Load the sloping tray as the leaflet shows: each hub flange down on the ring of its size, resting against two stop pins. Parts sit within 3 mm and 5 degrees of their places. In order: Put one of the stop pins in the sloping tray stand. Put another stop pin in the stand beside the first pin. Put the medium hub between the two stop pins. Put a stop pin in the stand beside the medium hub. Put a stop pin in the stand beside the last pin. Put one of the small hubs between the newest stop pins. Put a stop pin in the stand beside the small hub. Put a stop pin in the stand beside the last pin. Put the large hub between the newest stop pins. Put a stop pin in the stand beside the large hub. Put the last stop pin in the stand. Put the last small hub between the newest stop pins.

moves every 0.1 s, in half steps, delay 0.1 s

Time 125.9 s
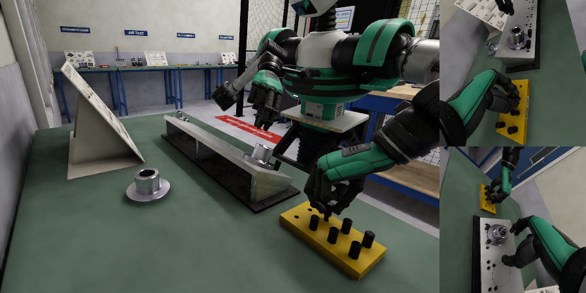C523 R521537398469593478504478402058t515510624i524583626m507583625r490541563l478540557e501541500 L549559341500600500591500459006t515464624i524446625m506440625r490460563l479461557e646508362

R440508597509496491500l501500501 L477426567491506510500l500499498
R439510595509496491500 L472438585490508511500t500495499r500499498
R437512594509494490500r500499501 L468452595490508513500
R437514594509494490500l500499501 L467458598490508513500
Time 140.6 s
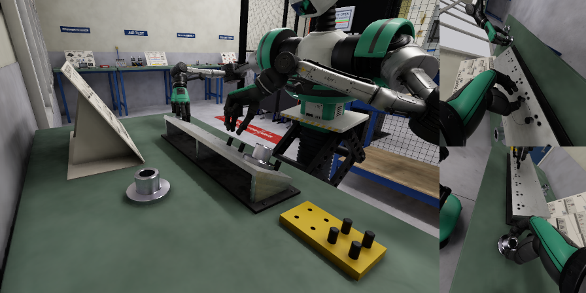C523 R462565492500600500519500402028t515524624i524566626m507569625r490540565l478539559e512526574 L510550414465591476559501419020t515471625i524436625m507435625r490460565l478460558e608525362

Rt501514496i498490497m499494498r500500497l501501497 Ll500501501
Rt501511497i498492498m500496499r500500497
R502486499l501500498 L505488502
R503462497r500500497l500500498 L514468507
R511440480499498503500l500500498 L528454494502498499500
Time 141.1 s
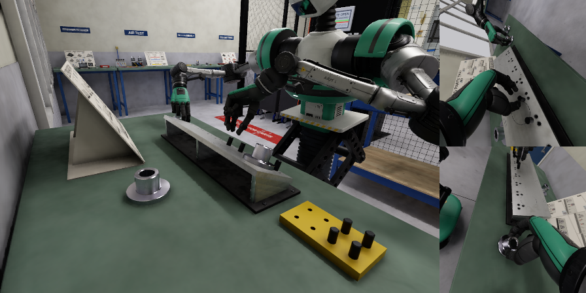C523 R462565492500600500519500402027t515525624i524566625m506568625r490540561l479540556e512526574 L510550414465591476559501419021t515471625i524436625m507435625r490460566l478461559e608525362

R524428456496494506500r500501497l500500498 L542450472503496497500
R540432432496492511500t502514497i499491498m500495498r500501497l500501498 L549460443506492493500
R549446417494492511500t502516496i499490497m500494498l500501498 L553472422509488491500
R554462408492492512500r500501498l500501498 L552486409511486491500
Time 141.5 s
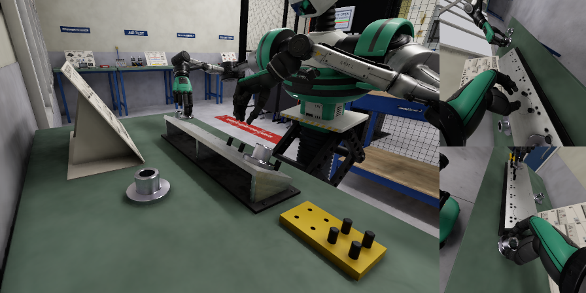C523 R466552484496600498522499403027t515525624i524565626m506568625r490541558l478540553e509523572 L517541409468592477561502421021t515471625i524436625m507435625r490460566l478461559e615519360

R555472408492490512500 L549496404512484488500
R557478407493490514500r500501499l500501499 L545504404512484488500
R556482405493490514500 L544508402510486489500
R558484404490492513500 L544508402510486489500
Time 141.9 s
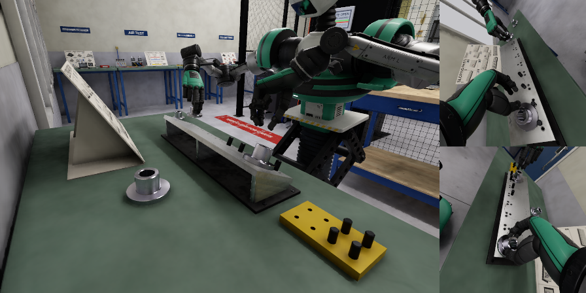C523 R477546465487599494529498404027t515525624i524565625m507568625r490542556l478541551e503529562 L528539390477596482569503428021t515471625i524436625m507435625r490460566l478461559e632513359

R558486404490492513500r500501500 L544508402510486489500
R558486404491490515500 L544510402510484489500
R556486405493490514500 L544508402511484491500
R557486407492490512500 L544512402510486489500
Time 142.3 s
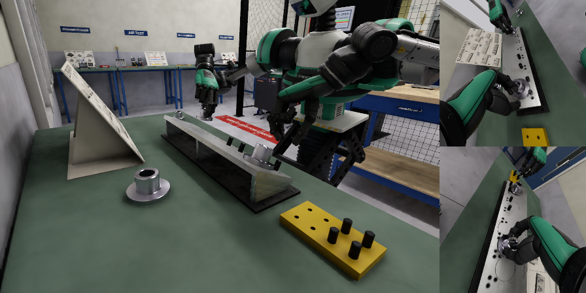C523 R488544445478597488535496406027t515525624i524565625m507568625r490542556l478542551e498536546 L537541370485598487577503436021t515471625i524436625m507435625r490460566l478461559e643508361

R557488407492490512500 L543514404510486489500
R556490405491490515500 L543520404510486489500
R556492405491490515500 L541524405510486489500e500498500
R552496409492492512500 L540536412509486490500
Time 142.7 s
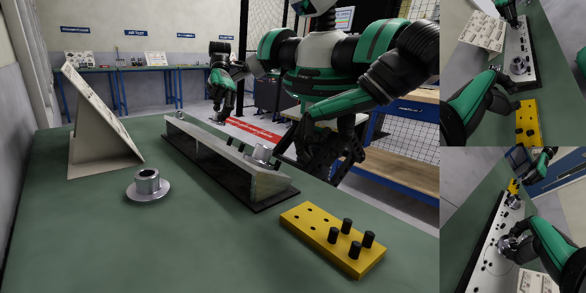C523 R501541423469593481543496410027t515525624i524565625m507568625r490543556l478542551e495539522 L547545348494600495584502445021t515471625i524436625m507435625r490460566l478461559e646506362

R543500420494494507500 L533550422508488492500
R529510437495496504500 L526564445504492494500
R513518459 L513570470501496497500
R502518479 L504564489
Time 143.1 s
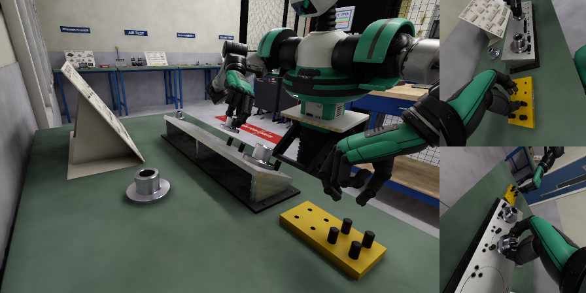C523 R508541409465591477546495412027t515525624i524565625m507568625r490543556l478542551e496539511 L553554334499600500587501451021t515471625i524436625m507435625r490460566l478461559e644508362

L502550499
R500500500 L501530502
R500498500 L501512502
Rt503516496m499494498
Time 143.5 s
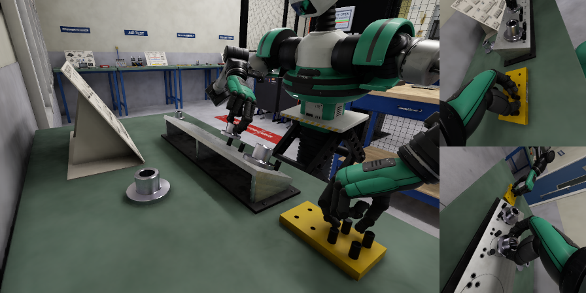C523 R508544406465591476547495412027t515525624i524565625m507568625r490543556l478542551e497540510 L554565333500600500588500452021t515471625i524436625m507435625r490460566l478461559e644510362

hold
R501498502
R497504499
R493516494
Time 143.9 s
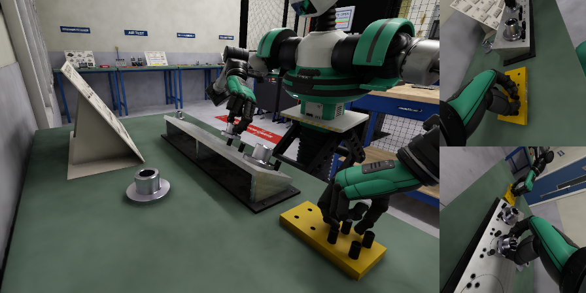C523 R508544406465591476547494412026t516525624i524565625m506567625r490543556l478542551e497540510 L554565333500600500588500452021t515471625i524436625m507435625r490460566l478461559e644510362

R490526493
R491526495
R495520498
R499514498
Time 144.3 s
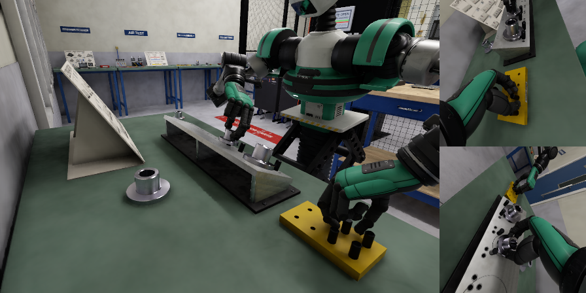C523 R506549404465591476547494412026t516525624i524565625m506567625r490543556l478542551e498542511 L554565333500600500588500452021t515471625i524436625m507435625r490460566l478461559e644510362

R503512501
R503508503
R504506505t500517496
R503504503
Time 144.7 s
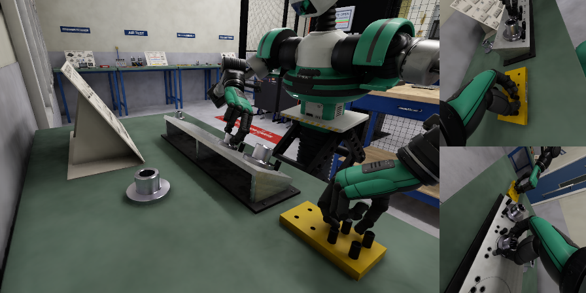C523 R507551404465591476547494412026t516525624i524565625m506567624r490543556l478542551e499543511 L554565333500600500588500452021t515471625i524436625m507435625r490460566l478461559e644510362

hold
R501502502
hold
hold
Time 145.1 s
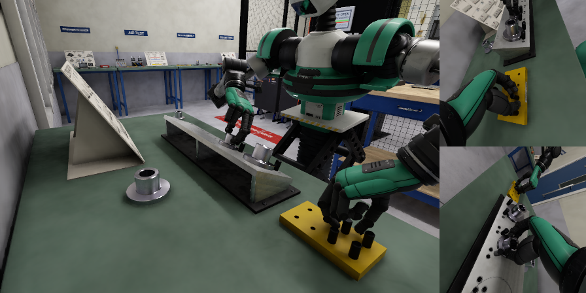C523 R507552405465591476547494412026t514525624i524565625m506568624r490543556l478542551e499543512 L554565333500600500588500452021t515471625i524436625m507435625r490460566l478461559e644510362

hold
Rt501508498i499495499m500497499 Lt500493500i500505500m500505500
Rt501500500i500499500m500499500 L498500501
R500500500t500499500i500501500m500501500 Lt500493499i500505500m500505500
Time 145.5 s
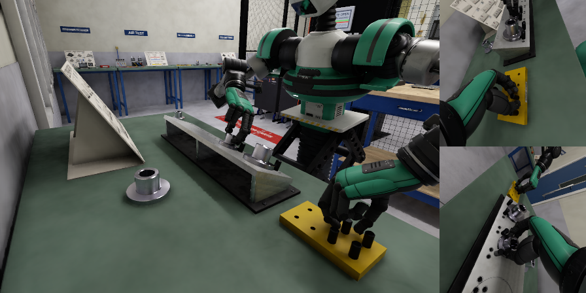C523 R507552405465591476547494412027t514525624i524565625m506568625r490543556l478542551e499543512 L554565333500600500588500452015t515468625i524438625m507438626r490460566l478461559e644510362

R501498502t500498500i500502500m500502500 L500500500t500494499i500505500m500506500
R501496502t500498500i500502500m500502500 Lt500499500i500505500
R503492501t500498500i500503500m500503500 Li500505500m500500499
R507476506t500492500i500510500m500508500r500500503l501498502 Li499506500
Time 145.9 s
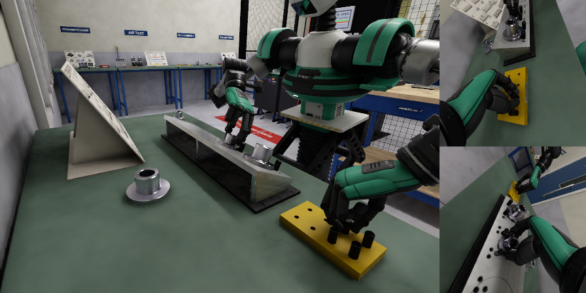C523 R507551405465591476546494412033t514522624i524568626m506571625r490543556l478542551e499543512 L554565333499600500588500452008t516466625i524444626m507442626r490460566l478461559e644510362

R511462515t501492500i500511499m500509500r500499504l500499502 Lt500495499i499501500m500504499
R500460535r500497504l501498506 Lt500491497i499502498m499507498r500500498l501500499
R485468555502502499500i499504500m501503500r500498505l500500504 L500496500t500492498m499506499r500500497l501500497
R467480578504504494500r500499505l500499502 L500476500
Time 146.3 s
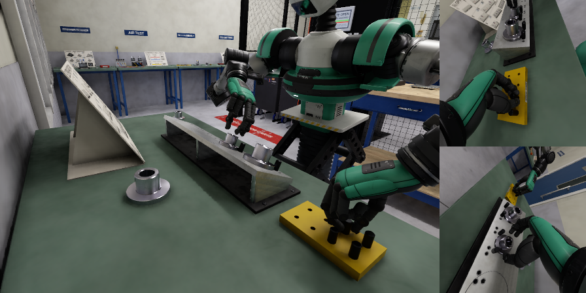C523 R507544411465591476546495411050t515514624i524579625m506580625r490540561l478540556e497541515 L554565333500600500588500452005t516464625i524445625m506442626r490460565l479461558e644510362

R455486592505504491500l500500502 L498454505t500494498r500500497
R448492600507504490500 L493448525r500500497l500499498
R446494600507504490500r500500502 L486452548498502501500
R444498601506506489500l500500502 L480460572495508504500
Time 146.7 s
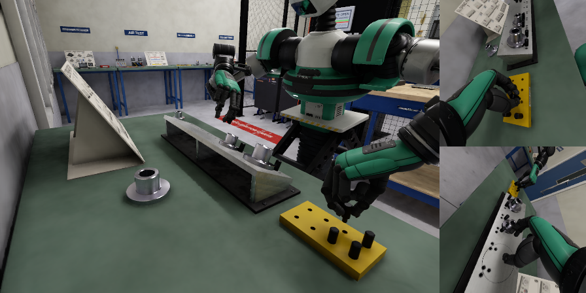C523 R498542431470593480543495410051t515514624i523580625m507580625r490540565l478540558e496538534 L553556338499600499587500451005t516464625i524445625m506442626r490460561l479460555e646508362

R442498600506506489500 L473464593492512508500t499494498r500499499l500500499
R442500600506504489500 L470470605491514509500
R442500600507504490500l501499501e523468586 L469474608491514510500
R442500600509506490500 L469476608491514510500t500492498m500506497r500499499
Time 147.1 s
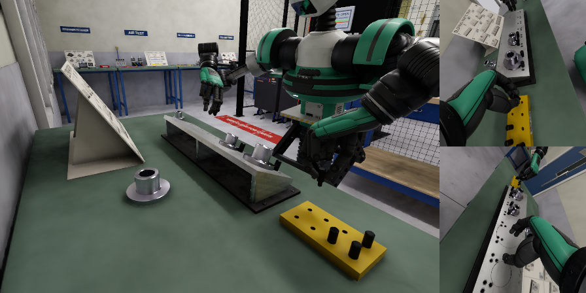C523 R487542452477596484540495408051t515514624i523580625m507580625r490540566l478539560e500532554 L547550358493600493582502443005t515464625i524446625m506442626r490459560l478460554e649504363

R443500599508506488500 L469478608490514511500
R443500599506506489500 L467478609490514511500r499499498l500499499
R442500602507506490500 L466480607490514511500t499492498e476514491
R442500602509506490500 L464482606491514510500e461520487
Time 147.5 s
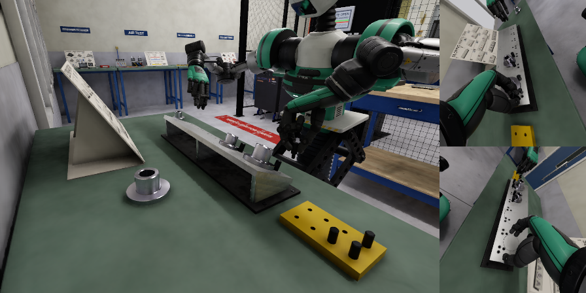C523 R476542472483598489536496407051t515514624i523580625m507580625r490540566l479539560e506522570 L540546380485598486576503435005t516464625i524446625m506443626r490458559l478459553e646506362

R442500602508506488500e529468542 L461484605491514510500m500506497r500500499
R442502600506504489500 L458488604491516509500
R442504602506504489500 L453490602489516509500
R444506601508506488500 L445494599490514511500
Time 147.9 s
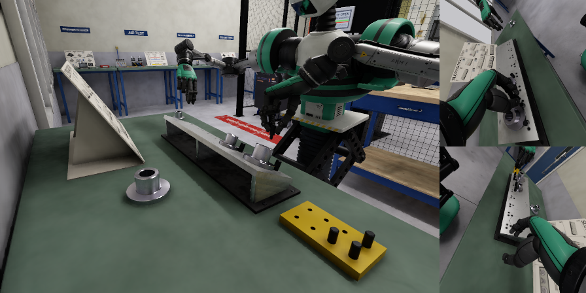C523 R466542490490599493533497406051t515514624i523580625m507580625r490540566l479539560e511518575 L532543398478596482570503428005t515464625i524446625m506442626r490458558l478459553e637511360

R444510601509506490500 L437498594490514511500
R445518599509504490500 L429506586490514511500
R448528595507504490500 L424514575491514510500
R457542580506504493500 L426524561492510508500
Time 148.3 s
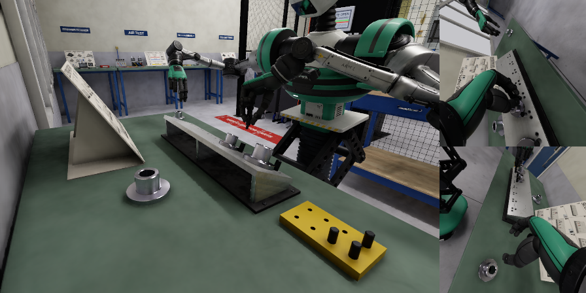C523 R455545510497600498530499405051t515514624i523580625m507580625r490540566l479539560e513520577 L518544417469592478562502422005t515464625i524446625m506442626r490458558l478459553e614521360

R468552562505504496500 L434532544496506506500
R482552539e503504501 L455534522497504503500
R493540518 L475532502
R500522504 L491520495
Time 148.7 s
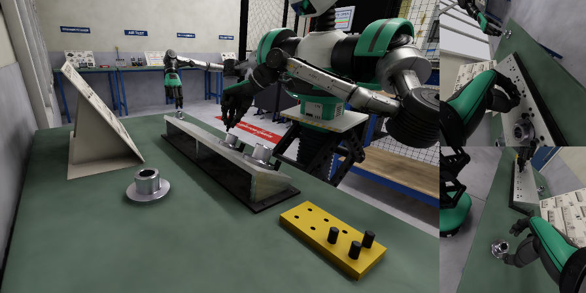C523 R449554521500600500528500404051t515514624i523580625m507580625r490540566l479539560e513521577 L506550425465591476558501419005t515464625i524446625m506442626r490458558l478459553e599527365

R502508499 L498510496
hold
hold
hold
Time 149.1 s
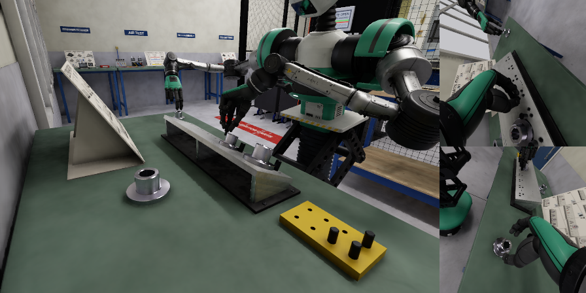C523 R449556521500600500528500404051t515514624i523580625m507580625r490540566l479539560e514521577 L506552424465591476558501419005t515464625i524446625m506442626r490458558l478459553e599528366

hold
L500500500
L499502503
L498506505
L496508506
L495508504
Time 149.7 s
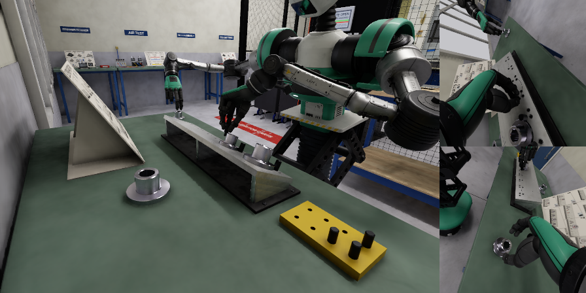C523 R449556521500600500528500404051t515514624i523580625m507580625r490540566l479539560e514521577 L505553425465591476558501419005t515464625i524446625m506442626r490458558l478459553e598529366

L497506503
L497506503t498491497l501500499
L498508505
L498508505
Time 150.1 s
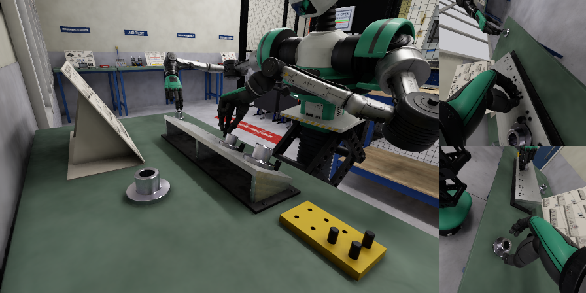C523 R449556521500600500528500404051t515514624i523580625m507580625r490540566l479539560e514521577 L504555426465591476558501419005t515464625i524446625m506442626r490458558l479459552e597530367

L498508505
L497508503
L496508500
L497510497
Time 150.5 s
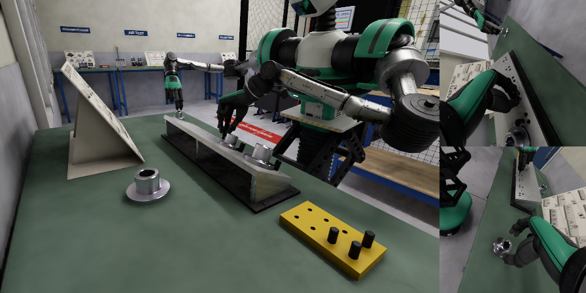C523 R449556521500600500528500404051t515514624i523580625m507580625r490540566l479539560e514521577 L504556427465591476558501419005t515464625i524446625m506442626r490458558l479459552e597530367

L497510497
L497510497
L497510497
L497508497
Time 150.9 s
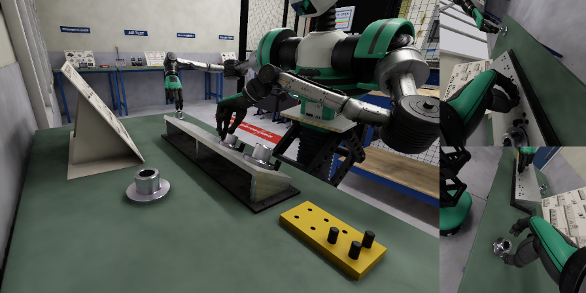C523 R449556521500600500528500404051t515514624i523580625m507580625r490540566l479539560e514521577 L503559426465591476558501419005t515464625i524446625m506442626r490458558l479459552e597531368

hold
hold
hold
L500500500t499496499i500501500m500504499
L500502500t500499500i500501500m500501500
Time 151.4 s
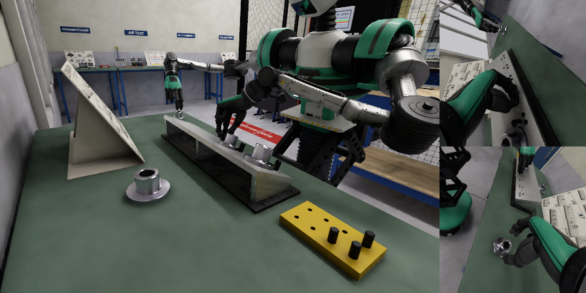C523 R449556521500600500528500404051t515514624i523580625m507580625r490540566l479539560e514521577 L503559426465591476558501419005t515464625i524446625m506442626r490458558l479459552e597531368

Lt500501500i500499500m500499500
L503496501t500501500i500498500m500498500
L509478505t500502500i500497500m500498500
L518462505t500503500i500497500m500497500
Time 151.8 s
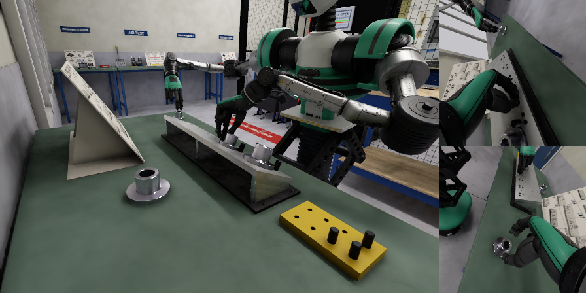C523 R449556521500600500528500404051t515514624i523580625m507580625r490540566l479539560e514521577 L503559426465591476558501419009t515466625i524444625m506440626r490458558l479459552e597531367

L530460493500498500500t500505499i500493500m500495499r500501502l500501502e519476483
L542470472502496499500m500496499r500503503l500501504
L557480446505494496500m500498499r500501506l500501503
L570488430508492492500t500501500
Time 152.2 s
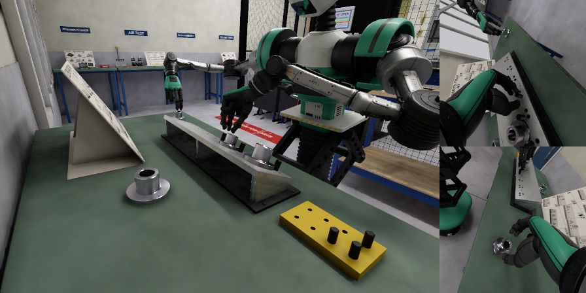C523 R449556521500600500528500404051t515514624i523580625m507580625r490540566l479539560e514521577 L510552423465591476560502420019t515470624i524437625m506435625r490460560l478460555e606526363

L573494422509488491500i500499500l500500502
L573498417511488491500r500500502
L570500416510488489500r500500502
L569500415509486490500l500500502
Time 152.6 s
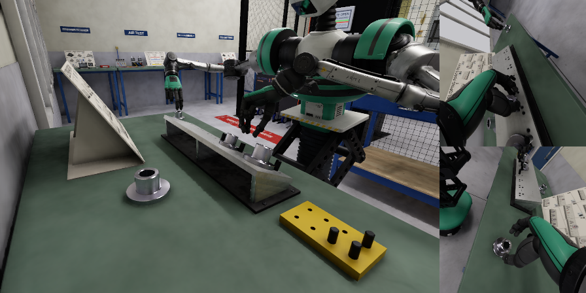C523 R449556521500600500528500404051t515514624i523580625m507580625r490540566l479539560e514521577 L525551407472594480566504425020t515471624i524436625m506435625r490460565l478460557e628518360

L568502415509486490500r500500501
L567502414510486489500l501500501
L562502409510488489500
L556502405509488490500l501501501
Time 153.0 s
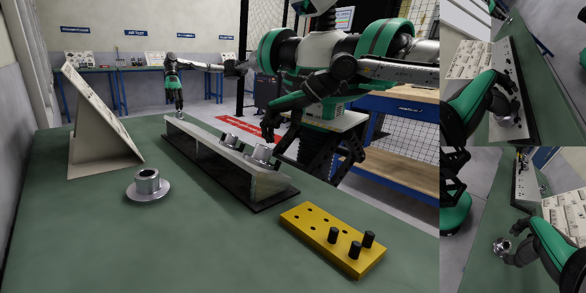C523 R449556521500600500528500404051t515514624i523580625m507580625r490540566l479539560e514521577 L537551392480597484572504431020t515471624i524436625m506435625r490460566l478460559e643509362

L548502402509486491500
L543502400511486491500
L533502396510488489500
L520502393509488490500
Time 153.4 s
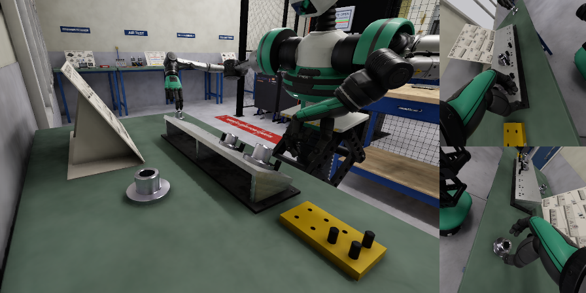C523 R449556521500600500528500404051t515514624i523580625m507580625r490540566l479539560e514521577 L548551372487599489579504438020t515471624i524436625m506435625r490460566l479461560e654499366

L504502391509486490500
L493502391509486490500
L485506391509488490500
L479508393508488492500e430540476
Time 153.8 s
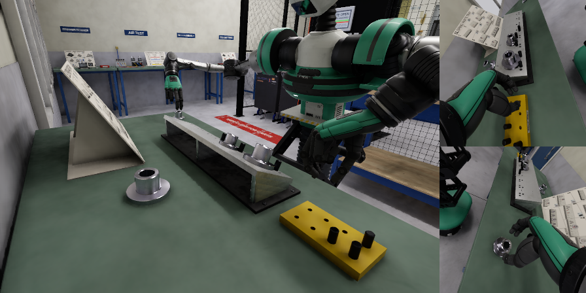C523 R449556521500600500528500404051t515514624i523580625m507580625r490540566l479539560e514521577 L550552350495600496584502446020t515471624i524436625m506435625r490460566l479461560e649504363

L479514409506490493500e433532482
L482520425502494495500
L490536452
L495550478
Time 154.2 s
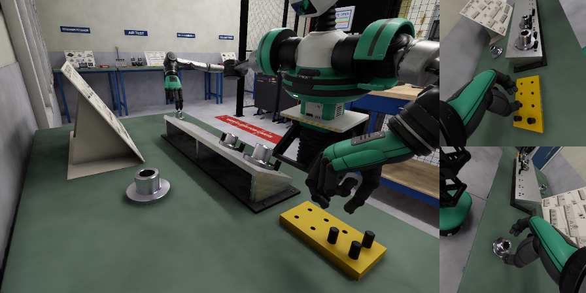C523 R449556521500600500528500404051t515514624i523580625m507580625r490540566l479539560e514521577 L546555331499600501587501451020t515471624i524436625m506435625r490460566l479461560e636512360

L498550495
L499540498
L499522498
hold
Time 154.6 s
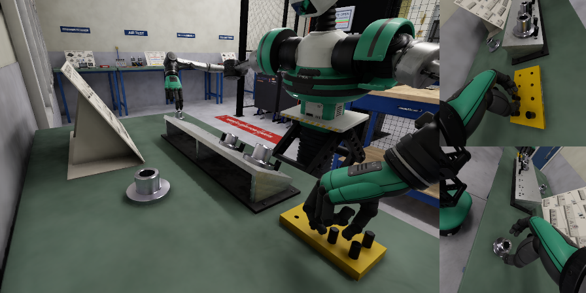C523 R449556521500600500528500404051t515514624i523580625m507580625r490540566l479539560e514521577 L546565327500600500587500452020t515471624i524436625m506435625r490460566l479461560e633515360

hold
hold
Lt500495500i500504500m500505500
hold
Lt500495500i500504500m500505500
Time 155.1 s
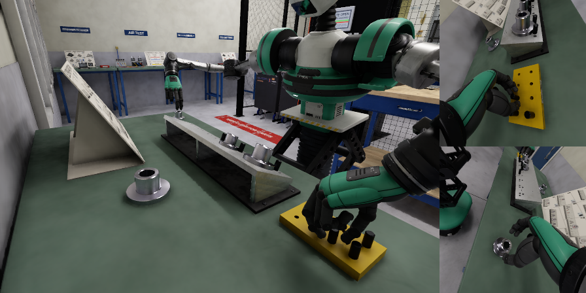C523 R449556521500600500528500404051t515514624i523580625m507580625r490540566l479539560e514521577 L546565328500600500588500452016t515469624i524438625m506438625r490460566l479461560e633515360

Lt500496500i500504500m500505500
Lt500496500i500504500m500505500
Lt500501500i500504500m500501500
Li500504500m500499499
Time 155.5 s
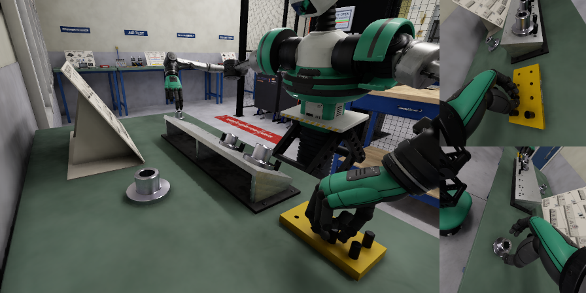C523 R449556521500600500528500404051t515514624i523580625m507580625r490540566l479539560e514521577 L546565328500600500588500452009t515466625i524442625m506442626r490460566l479461560e633515360

Li499504500
Li499505500
Lt500497499i499501500m500501500
Lt501494499i499501499m500502500r500500498l500500498
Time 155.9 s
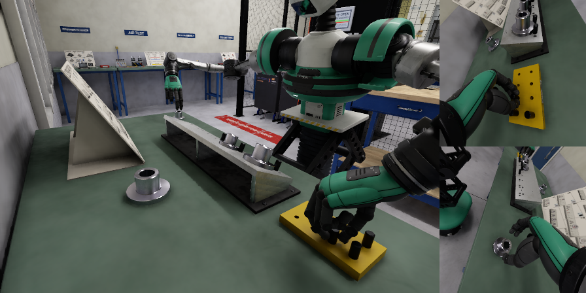C523 R449556521500600500528500404051t515514624i523580625m507580625r490540566l479539560e514521577 L546565328500600500588500452009t515467625i524446626m506441625r490460566l479461560e633515360

Lr500500497
L502500499i500502499m500502499l500500497
Lt500496499r500500497
Lm500503499l501499498
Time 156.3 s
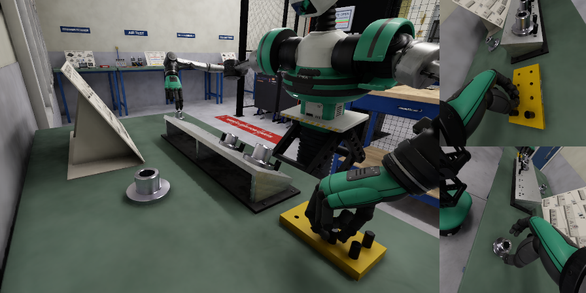C523 R449556521500600500528500404051t515514624i523580625m507580625r490540566l479539560e514521577 L546565327500600500588500452007t515465624i523445625m506441625r490460564l479461557e633515360

Lt500496499r500499498
L500500500r500499498l500499498
hold
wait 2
L500488500
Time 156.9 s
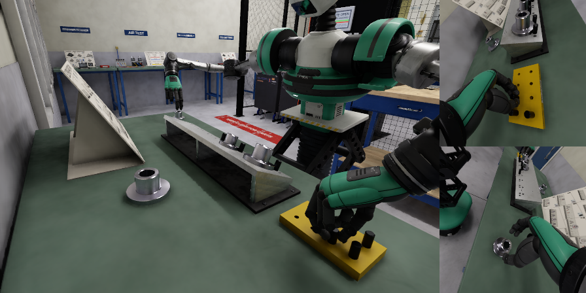C523 R449556521500600500528500404051t515514624i523580625m507580625r490540566l479539560e514521577 L546565327500600500588500452006t515465624i524446625m507442625r490459560l478460554e633515360

L500464500
L500436511
L499418527499500503500
L497418552497500503500
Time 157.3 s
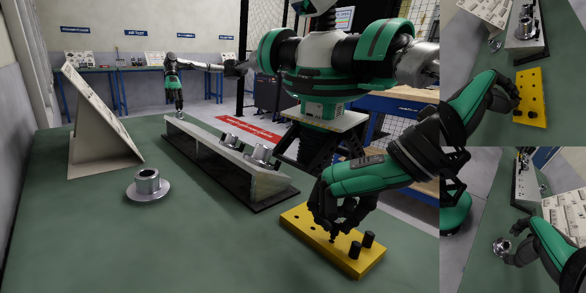C523 R449556521500600500528500404051t515514624i523580625m507580625r490540566l479539560e514521577 L546559328500600500588500452006t515465624i524446625m507442625r490459560l478460554e634514360

L494430575496500506500
L491448594494500507500
L491462603495502509500t500495498r500499499
L488474606495502509500t500493498i499503499m499504498
